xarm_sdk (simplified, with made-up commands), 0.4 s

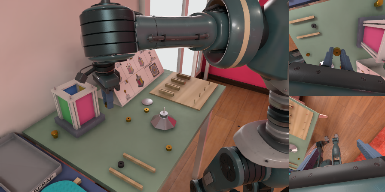R 357 -215 383, 0 0 -100, 0 -100 0, 110. L 177 525 170, 0 0 -100, 91 41 0, 21. Base. Camera -458 493 614, 82 -12 -55, -15 -99 0
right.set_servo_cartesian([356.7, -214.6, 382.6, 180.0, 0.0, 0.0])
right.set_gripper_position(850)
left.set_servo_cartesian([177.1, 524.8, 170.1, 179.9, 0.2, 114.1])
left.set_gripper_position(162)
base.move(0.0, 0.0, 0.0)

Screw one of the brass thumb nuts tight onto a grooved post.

right.set_servo_cartesian([357.1, -214.6, 383.1, 180.0, 0.0, 0.0])
left.set_servo_cartesian([190.5, 555.5, 188.7, 179.9, 0.3, 129.9])
left.set_gripper_position(111)
base.move(0.0, 0.1, 0.0)
